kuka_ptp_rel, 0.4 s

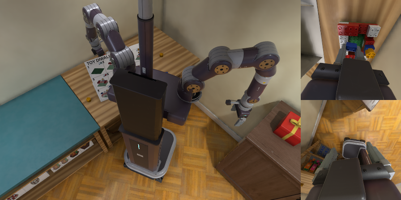R joints 74 33 29 111 0 7 -4, 146 -489 131, 0 0 -100, -94 -34 0, 94. L joints 58 48 31 77 19 25 70, 311 531 91, 12 -7 -99, 57 82 1, 30. Torso joints 780. Base. Camera -558 -217 1148, 51 20 -83, 38 -93 0

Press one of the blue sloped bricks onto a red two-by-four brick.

L: PTP_REL {A1 -9.55, A2 0.79, A3 0.69, A4 0.65, A5 6.63, A6 -3.67, A7 9.95}
L: GRIP(20.5)
